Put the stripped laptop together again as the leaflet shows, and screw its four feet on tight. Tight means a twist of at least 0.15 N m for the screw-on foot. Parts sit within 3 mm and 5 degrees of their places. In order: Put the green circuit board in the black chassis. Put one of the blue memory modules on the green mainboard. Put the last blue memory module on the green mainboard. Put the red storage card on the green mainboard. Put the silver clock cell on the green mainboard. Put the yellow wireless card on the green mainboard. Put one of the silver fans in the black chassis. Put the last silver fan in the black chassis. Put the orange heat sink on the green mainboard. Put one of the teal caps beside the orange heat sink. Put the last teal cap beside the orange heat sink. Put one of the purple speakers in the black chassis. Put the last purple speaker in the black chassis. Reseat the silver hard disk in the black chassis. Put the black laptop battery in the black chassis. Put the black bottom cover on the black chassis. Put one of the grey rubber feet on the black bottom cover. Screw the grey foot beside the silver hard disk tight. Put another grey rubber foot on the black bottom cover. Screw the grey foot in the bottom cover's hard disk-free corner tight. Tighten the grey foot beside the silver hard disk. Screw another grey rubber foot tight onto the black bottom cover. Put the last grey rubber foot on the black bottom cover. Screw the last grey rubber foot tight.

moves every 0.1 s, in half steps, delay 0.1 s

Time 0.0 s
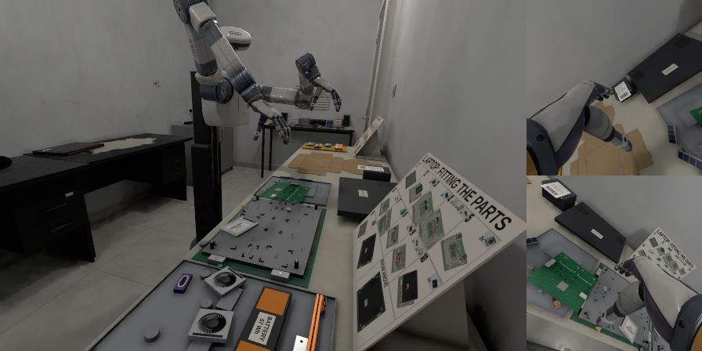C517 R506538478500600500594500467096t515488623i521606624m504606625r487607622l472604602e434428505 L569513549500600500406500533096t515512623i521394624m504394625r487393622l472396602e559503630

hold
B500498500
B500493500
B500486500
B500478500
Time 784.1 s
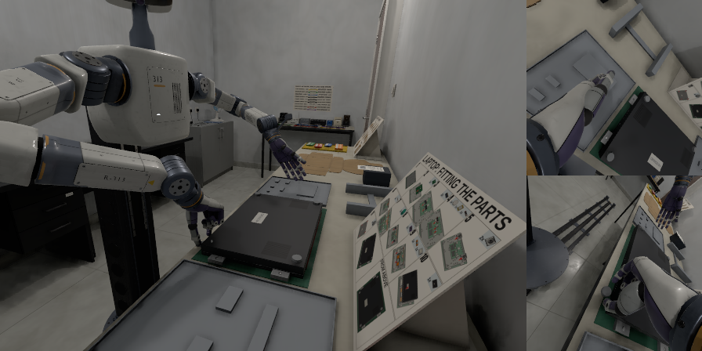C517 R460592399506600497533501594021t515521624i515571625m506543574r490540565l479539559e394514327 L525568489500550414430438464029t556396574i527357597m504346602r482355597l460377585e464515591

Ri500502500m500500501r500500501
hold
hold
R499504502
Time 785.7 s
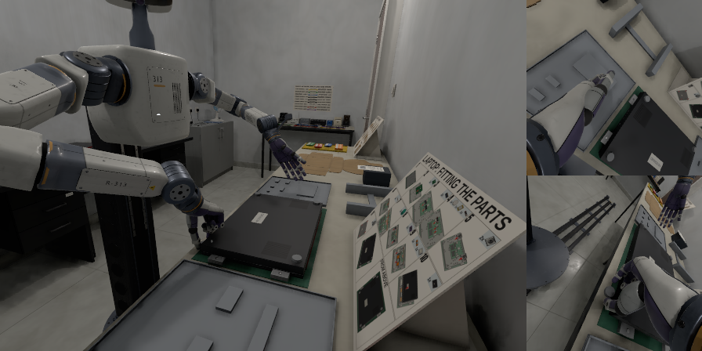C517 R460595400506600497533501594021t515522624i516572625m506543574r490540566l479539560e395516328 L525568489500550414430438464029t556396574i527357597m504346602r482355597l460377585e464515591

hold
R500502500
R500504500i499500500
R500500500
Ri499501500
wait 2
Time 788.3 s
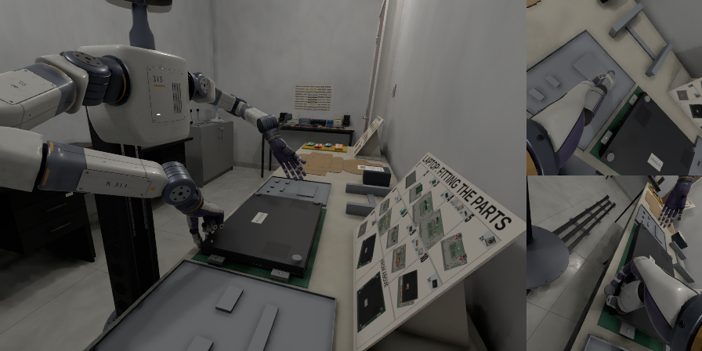C517 R460595400506600497533501594008t515530624i516563625m506544569r490540561l479540555e395516328 L525568489500550414430438464029t556396574i527357597m504346602r482355597l460377585e464515591

R500502500
Rm500500497r500501497l500501498
hold
Rm500500497l500501498
hold
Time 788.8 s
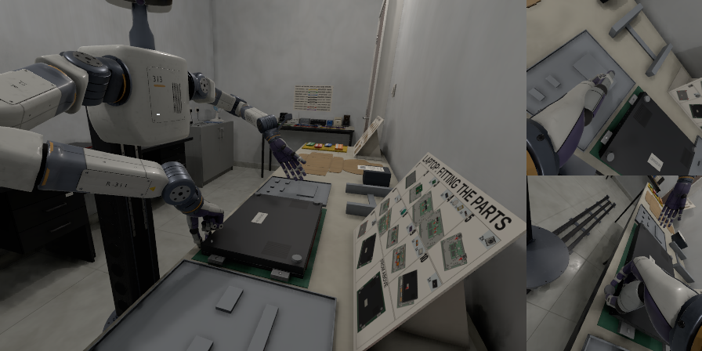C517 R460595400506600497533501594008t515530624i516563625m507544564r490541557l479541552e395516328 L525568489500550414430438464029t556396574i527357597m504346602r482355597l460377585e464515591

R498500499m500501498r500501499l500501499
hold
hold
R499498502r499502499
R499496502t501505499i501495498m500500501r499501500
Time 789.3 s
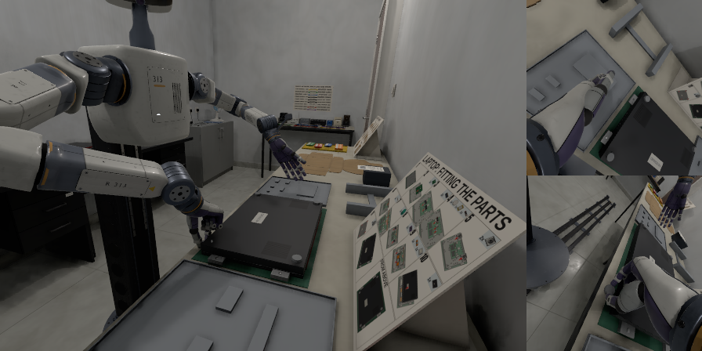C517 R460595399506600497533501594008t515530624i516563625m507545563r490542556l478542551e394516328 L525568489500550414430438464029t556396574i527357597m504346602r482355597l460377585e464515591

R500492500t501503500i500497499m500500502r500500502l500499501
R500490500m500499503r500499503l501499502
R500486500m500499503r500499503l501499503
R500482500t500504499m500500503
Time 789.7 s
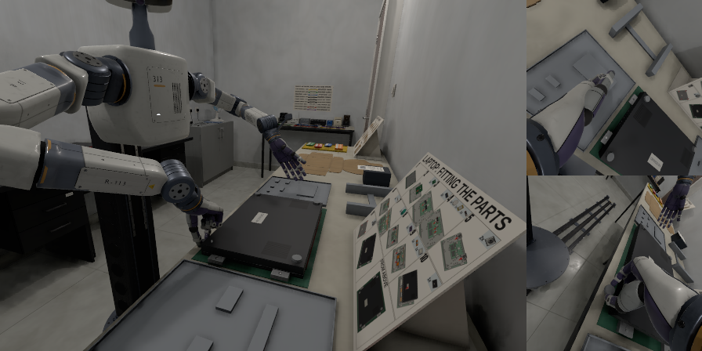C517 R460593400506600497533501594009t516530624i515564625m507544565r490542558l479541553e394515327 L525568489500550414430438464029t556396574i527357597m504346602r482355597l460377585e464515591

R499480502
R499480502
R499482502500502500500
R499480502
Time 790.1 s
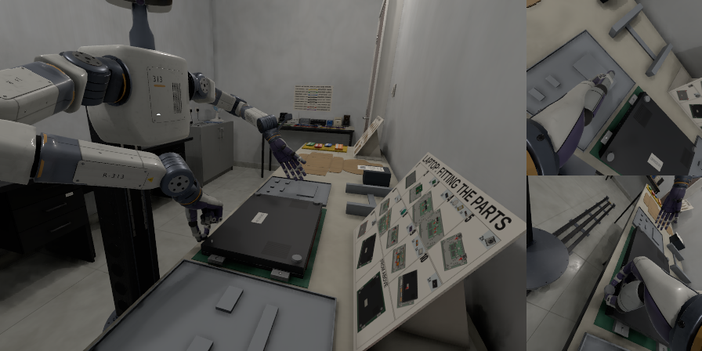C517 R460589400506600497533501594009t516530624i515564625m507544567r490541560l479540554e393513327 L525568489500550414430438464029t556396574i527357597m504346602r482355597l460377585e464515591

R500478500502506501500
R504476498502508501500
R508480494502514501500
R512486489503520503500
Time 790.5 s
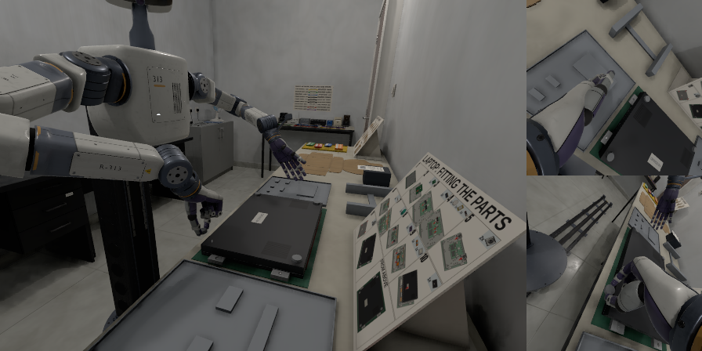C517 R460584400506600497538500593009t516530624i515564625m507544567r490541560l479540554e391512326 L525568489500550414430438464029t556396574i527357597m504346602r482355597l460377585e464515591

R513492485502524504500
R516496482502526504500
R518498481503526503500
R518500481503526503500
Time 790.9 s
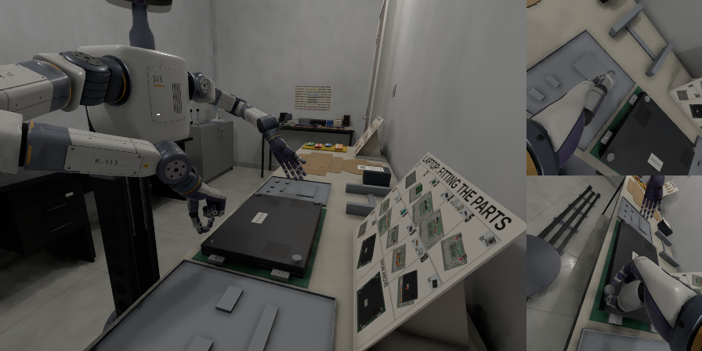C517 R463583396503600498554500584009t516530624i515564625m507544567r490541560l479540554e390511326 L525568489500550414430438464029t556396574i527357597m504346602r482355597l460377585e464515591

R516498482503526503500
R513498482503526503500
R511504483503524503500
R510508488500520503500
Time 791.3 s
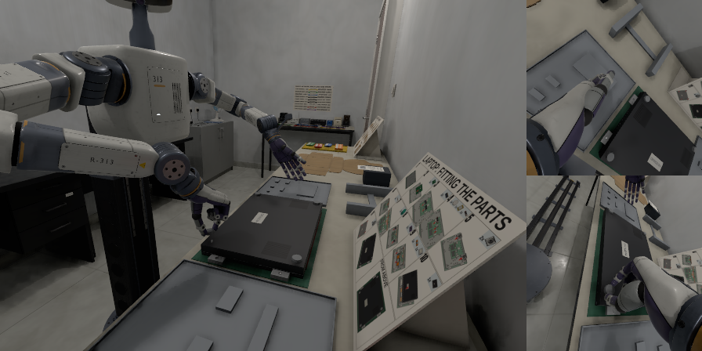C517 R466583393500600501569499573009t516530624i515564625m507544567r490541560l479540554e388511326 L525568489500550414430438464029t556396574i527357597m504346602r482355597l460377585e464515591

R508510491500514503500
R505510494500510500500
R503506497500506500500
R501502498
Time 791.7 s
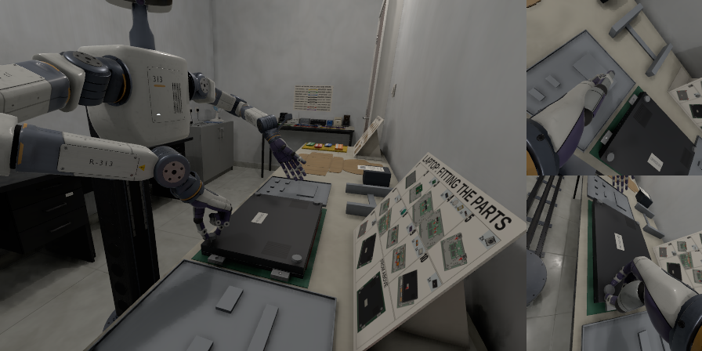C517 R467585391499600501576500565009t516530624i515564625m507544567r490541560l479540554e388511327 L525568489500550414430438464029t556396574i527357597m504346602r482355597l460377585e464515591

hold
R500500500
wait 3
R500502500
R500504500
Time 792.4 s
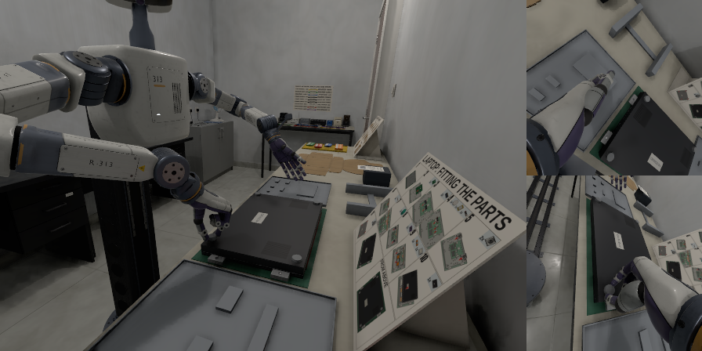C517 R468585391499600501576500565009t516530624i515564625m507544567r490541560l479540554e388511327 L525568489500550414430438464029t556396574i527357597m504346602r482355597l460377585e464515591

R500506500
hold
R498504499
hold
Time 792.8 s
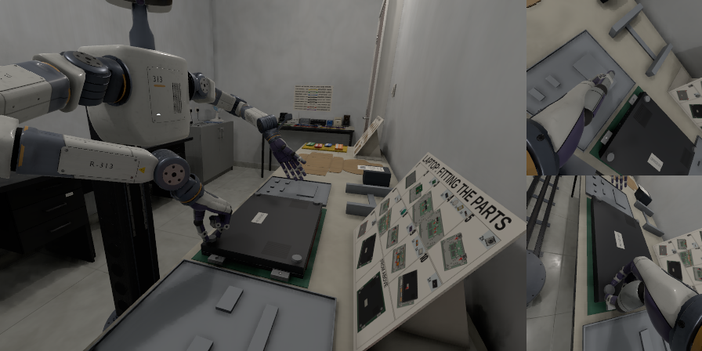C517 R468586391499600501576500565009t516530624i515564625m507544567r490541560l479540554e388512327 L525568489500550414430438464029t556396574i527357597m504346602r482355597l460377585e464515591

hold
R500502500
hold
R499504502t499503499i501496499m500500501r500500501
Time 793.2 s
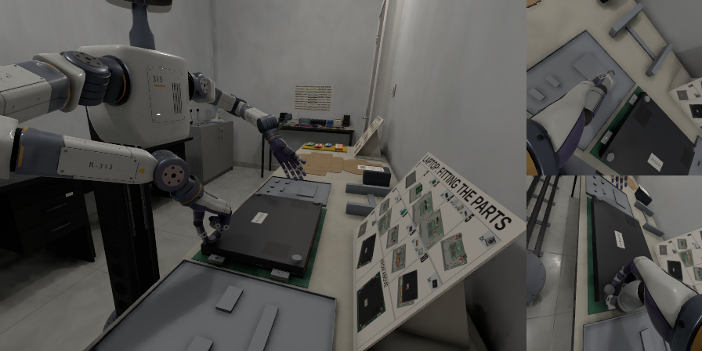C517 R467586391499600501576500565008t516530624i515564625m507544567r490541560l479540554e388512327 L525568489500550414430438464029t556396574i527357597m504346602r482355597l460377585e464515591

hold
R500504500
R498506499t500504499
R500500500t500505499i500494499r500500499
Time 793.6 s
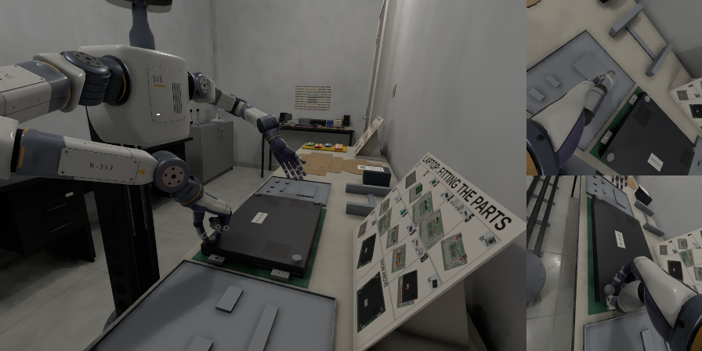C517 R467587391499600501576500565009t515530624i516564625m507544568r490541561l479540554e388512327 L525568489500550414430438464029t556396574i527357597m504346602r482355597l460377585e464515591

Rt500506499m500500499l500500499
Rm500500498r500501498
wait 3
Rt500506498i501493498m500500499l500501499
Rt500507498i501492498r500500499
Rm500501498r500500498l500501499
R498502499t500505499i501494498
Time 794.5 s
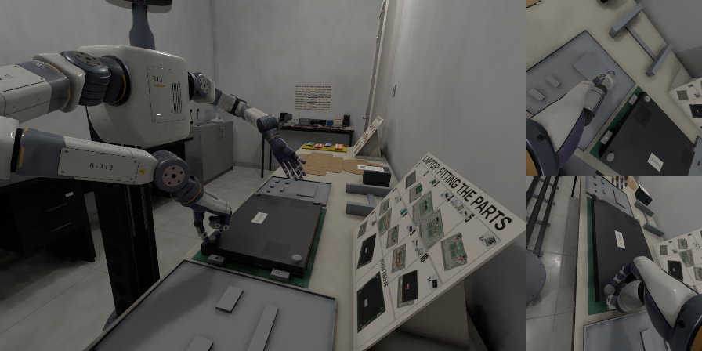C517 R467586391499600501576500565008t515531624i515563625m507545564r490542557l478542552e388512327 L525568489500550414430438464029t556396574i527357597m504346602r482355597l460377585e464515591

hold
Rt501506499i501493498
Rt501507498i502491498
Rr500501499l500500499
Ri501491498m500500499
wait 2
Ri501493498m500500501r500500501l500500501
Rt500498500i500503500m500500502r500499502
Rt499495500i501505500m500500503l500499502
Rt495496500i505503500m500500503r500499502l501499502
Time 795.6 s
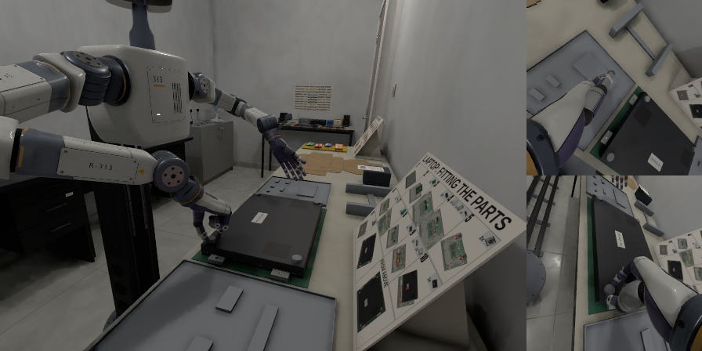C517 R467587391499600501576500565010t515530624i515565625m507545565r490542558l478542552e388512327 L525568489500550414430438464029t556396574i527357597m504346602r482355597l460377585e464515591

Rt490500500i510499500m500500503r500500502
Rt487505500i513495500r500500502l501500502
Rt489507500i510494500
Rt496508500i504493500m500500501r500500501
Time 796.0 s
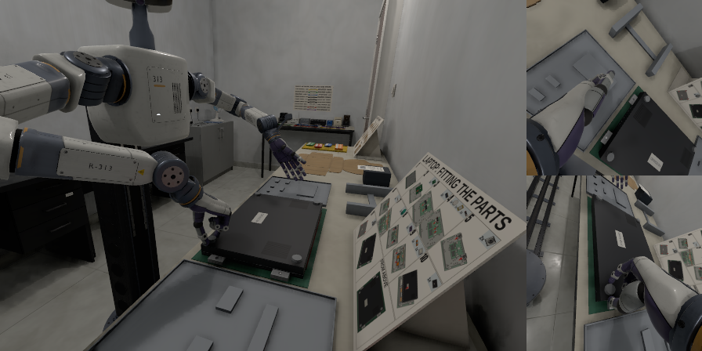C517 R467587391499600501576500565009t503530624i528564626m507545568r490542560l479541554e388512327 L525568489500550414430438464029t556396574i527357597m504346602r482355597l460377585e464515591

Rt503509499i497491498r500500501l500500501
Rt508510499i494489498m500500501
Rt509506500i495492498m500500501r500500501
Ri495493498
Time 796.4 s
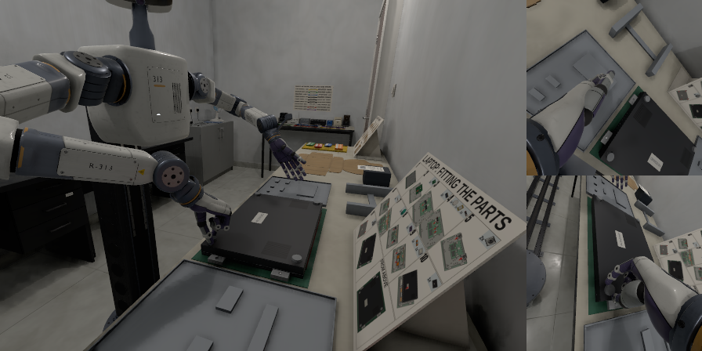C517 R467587391499600501576500565000t503538624i528559626m507545569r490542561l478541556e388512327 L525568489500550414430438464029t556396574i527357597m504346602r482355597l460377585e464515591

Rt508505499m500500501
Rt509505498i495493497
Rt510505498i494493497
Rt511506498i494492497
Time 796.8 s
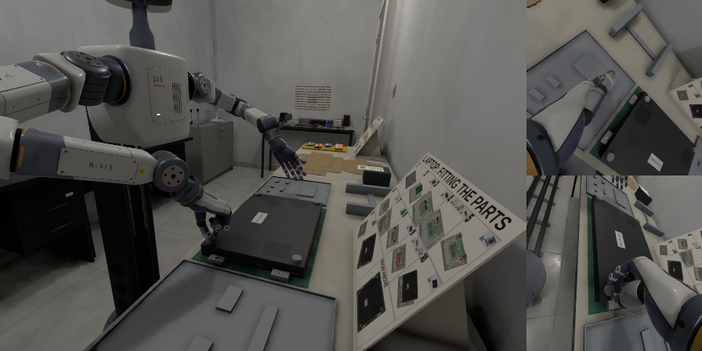C517 R467587391499600501576500565002t505536624i525561626m507545570r490542562l478541556e388512327 L525568489500550414430438464029t556396574i527357597m504346602r482355597l460377585e464515591

Rt510507497i494492496r500500501l500500501
Rt510508497i496491497
Rt509509497
Rt505499500i498500500
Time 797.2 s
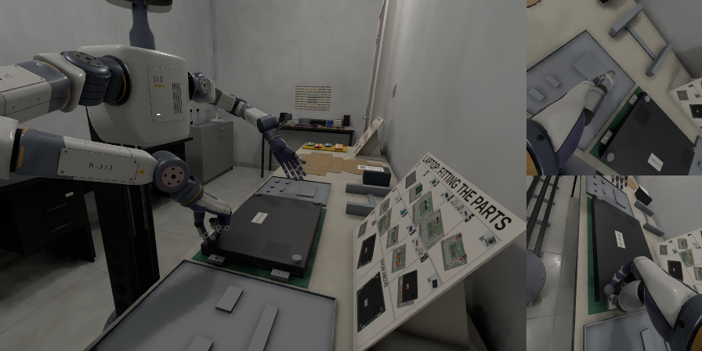C517 R467587390499600501576500565007t513532624i517564626m507545570r490542562l478541557e388512327 L525568489500550414430438464029t556396574i527357597m504346602r482355597l460377585e464515591

Rt503497500i498503500
Rt502495500i498504500
Rt498497500i501503500
Rt492499500i508501500
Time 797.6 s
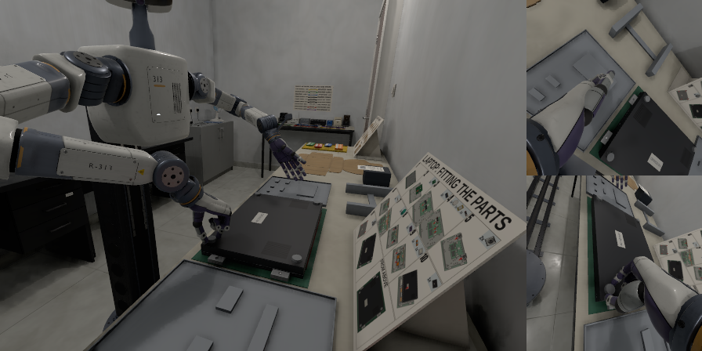C517 R467587391499600501576500565013t516528624i515567626m507545570r490542563l478541557e388512327 L525568489500550414430438464029t556396574i527357597m504346602r482355597l460377585e464515591

Rt486504500i513497500
Rt486507500i513493500
Rt492508499i507492499
Rt501509499i500491498
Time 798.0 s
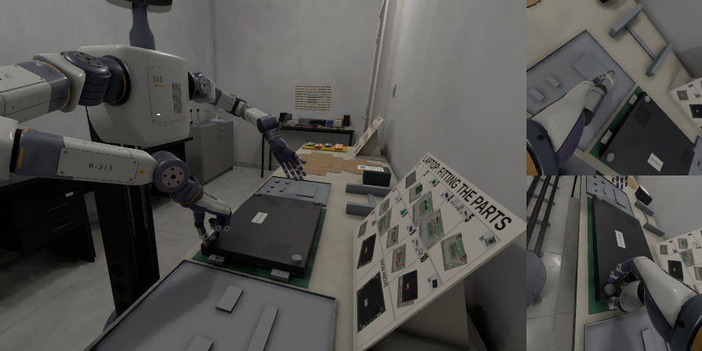C517 R467587391499600501576500565007t501532624i529563626m507545570r490542563l478541557e388512327 L525568489500550414430438464029t556396574i527357597m504346602r482355597l460377585e464515591

Rt507510499i495490498
Rt508509499i494490497
Rt508505500i495493498
hold
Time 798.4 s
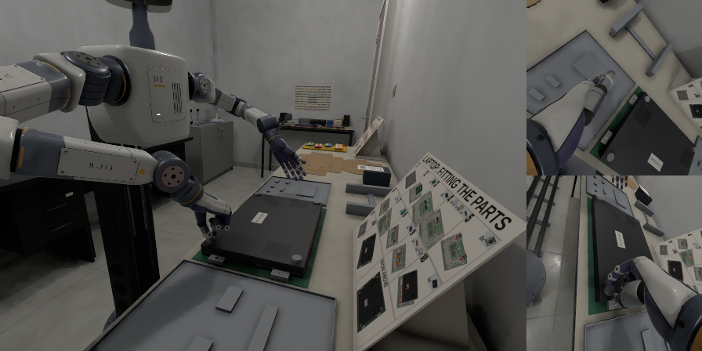C517 R467586391499600501576500565000t503538624i527559626m507545570r490542563l478541557e388512327 L525568489500550414430438464029t556396574i527357597m504346602r482355597l460377585e464515591

Rt509504499i495494498
Rt510505498i495494497
Rt511505498i494493497
Rt511506498i494493497
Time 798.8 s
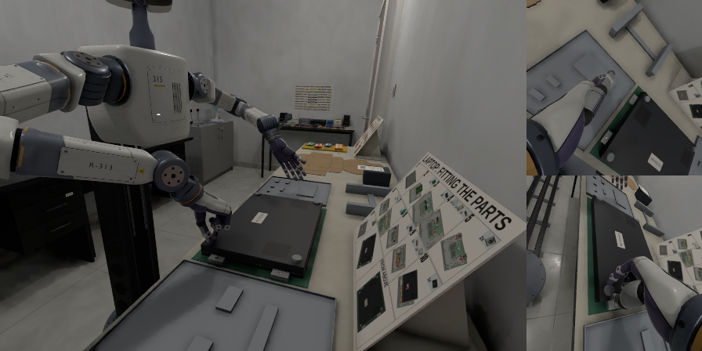C517 R467586391499600501576500565003t506535624i523561626m507545570r490542563l478541557e388512327 L525568489500550414430438464029t556396574i527357597m504346602r482355597l460377585e464515591

Rt511508497i495492497
Ri497491497
Rt507510497
Rt503498500i498502500
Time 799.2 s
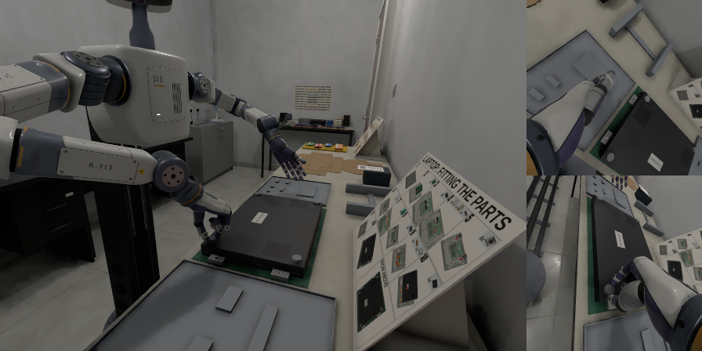C517 R467586391499600501576500565007t514532624i516563626m507545570r490542563l478541557e388512327 L525568489500550414430438464029t556396574i527357597m504346602r482355597l460377585e464515591

Rt503495500i499505500
Rt501495500
Rt494498500i505502500
Rt488502500i511498500
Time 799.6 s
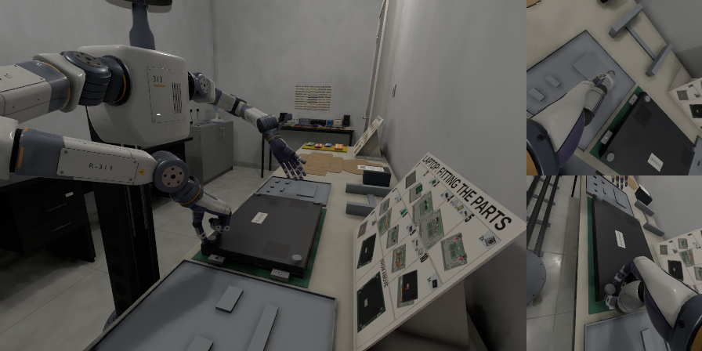C517 R467587391499600501576500565014t516527624i515568626m507545570r490542563l478541557e388512327 L525568489500550414430438464029t556396574i527357597m504346602r482355597l460377585e464515591

Rt485506500i514494500
Rt490508500i510493500
Rt497508499i503492499
Rt505510499i497491498
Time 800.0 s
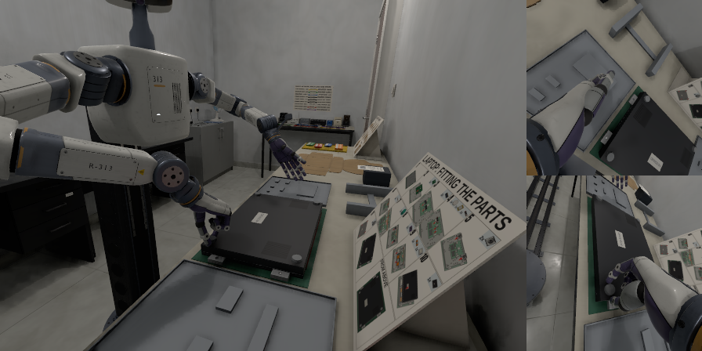C517 R467587391499600501576500565005t500533624i530562626m507545570r490542563l478541557e388512327 L525568489500550414430438464029t556396574i527357597m504346602r482355597l460377585e464515591

Rt508510498i494490497
Rt508505500i494492498
R500502500i495493498
Rt508504499
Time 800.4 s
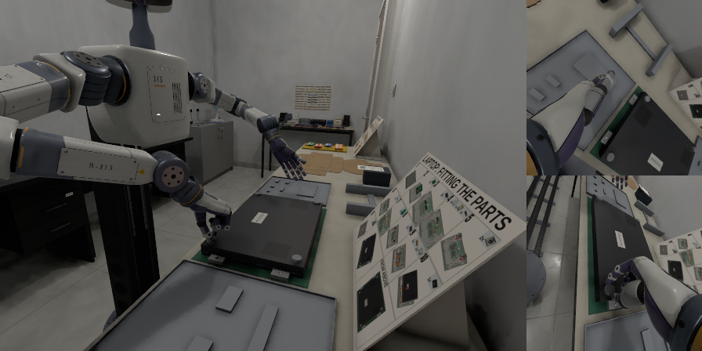C517 R467587391499600501576500565000t503537624i527560626m507545570r490542563l478541557e388512327 L525568489500550414430438464029t556396574i527357597m504346602r482355597l460377585e464515591

Rt509505498i495493497
Rt511505498i494493497
Rt511506498i493493497
Rt511508497i494492497
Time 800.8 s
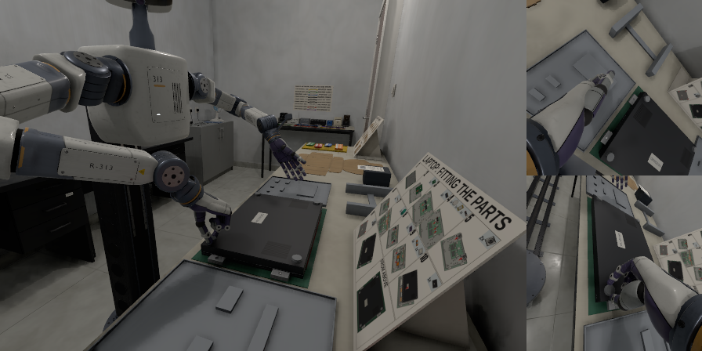C517 R467587391499600501576500565005t507534624i522562626m507545570r490542563l478541557e388512327 L525568489500550414430438464029t556396574i527357597m504346602r482355597l460377585e464515591

Rt510509497i496491497
Rt509510497
Rt505499500i499501500
Rt503497500i499504500
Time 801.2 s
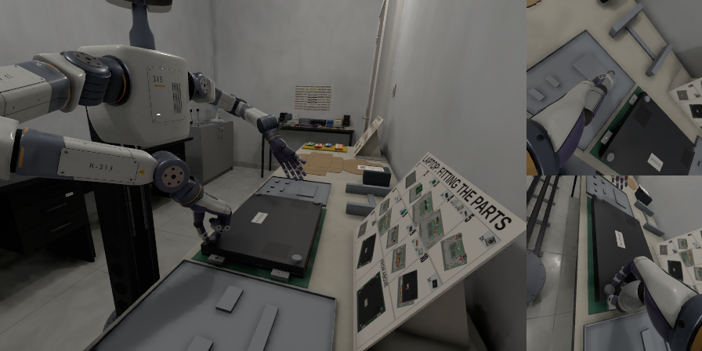C517 R467587391499600501576500565008t515531624i515564626m507545570r490542563l478541557e388512327 L525568489500550414430438464029t556396574i527357597m504346602r482355597l460377585e464515591

Rt501496500i499504500
Rt497497500i503503500
Rt490500500i509500500
Rt486504500i513496500
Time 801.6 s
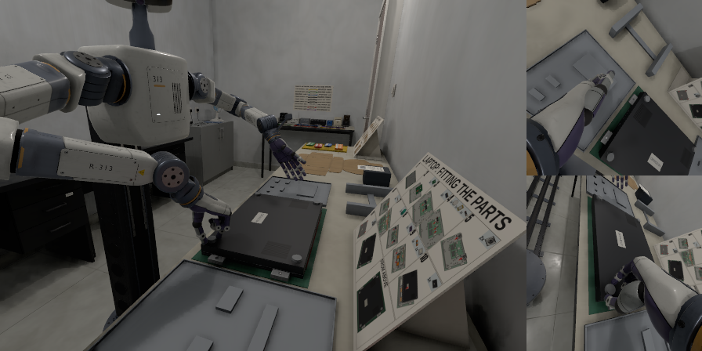C517 R467587391499600501576500565014t514527624i517568626m507545570r490542563l478541557e388512327 L525568489500550414430438464029t556396574i527357597m504346602r482355597l460377585e464515591

Rt487507500i512493500
Rt494508499i506492499
Rt502509499i499491498
Rt507510499i494490498
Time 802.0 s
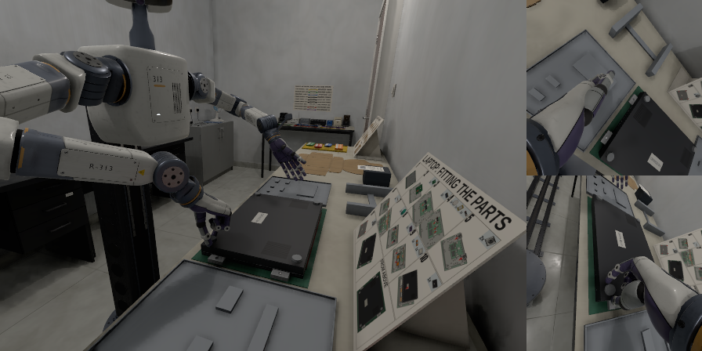C517 R467587391499600501576500565003t500535624i530560625m507545570r490542563l478541557e388512327 L525568489500550414430438464029t556396574i527357597m504346602r482355597l460377585e464515591

Rt509507500
hold
Rt509505499i496494497
Rt509505498i495494497
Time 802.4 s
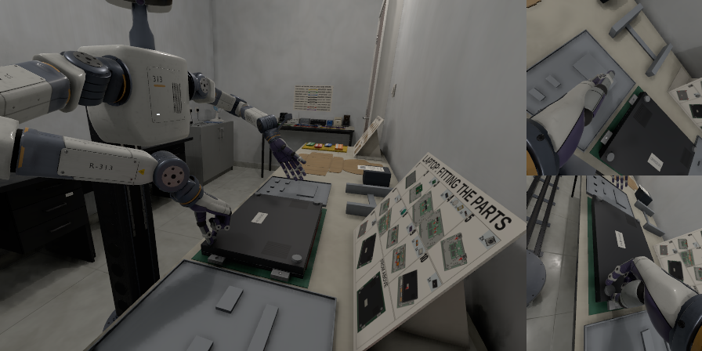C517 R467587391499600501576500565001t504536624i527559626m507545570r490542563l478541557e388512327 L525568489500550414430438464029t556396574i527357597m504346602r482355597l460377585e464515591

Rt510505498i494493497
Rt510506497i494493497
Rt510507497i494492497
Rt510509497i495491497
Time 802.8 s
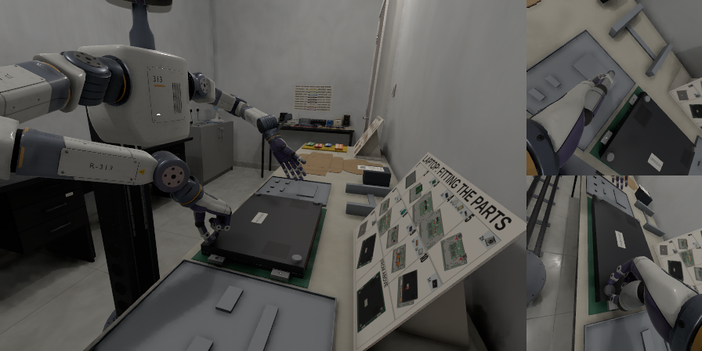C517 R467587391499600501576500565006t509533624i521563626m507545570r490542563l478541557e388512327 L525568489500550414430438464029t556396574i527357597m504346602r482355597l460377585e464515591

Rt509510497
Rt505500500i498500500
Rt503498500i499503500
Rt502496500i499504500
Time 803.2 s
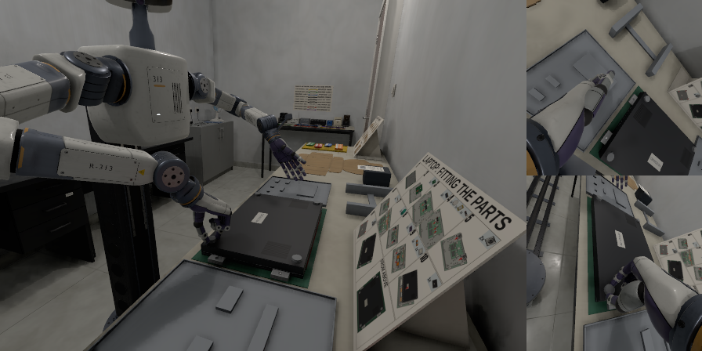C517 R467587391499600501576500565009t515531624i516564626m507545570r490542563l478541557e388512327 L525568489500550414430438464029t556396574i527357597m504346602r482355597l460377585e464515591

Rt500497500i501503500
Rt493499500i506501500
Rt487503500i511497500
Rt485506500i513494500
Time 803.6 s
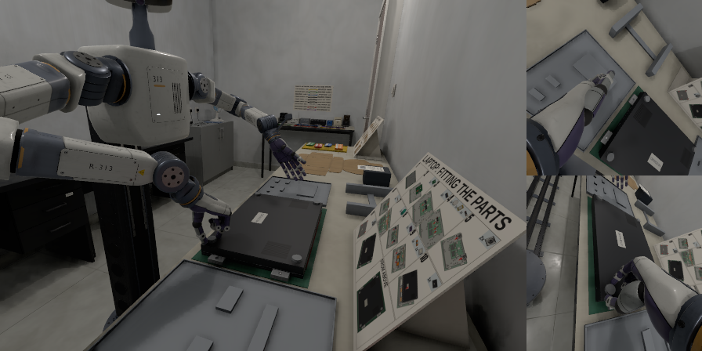C517 R467587391499600501576500565013t512528624i519567626m507545570r490542563l478541557e388512327 L525568489500550414430438464029t556396574i527357597m504346602r482355597l460377585e464515591

Rt491507500i509493500
Rt499508500i502492499
Rt506510499i496490498
Rt508510498i494490497
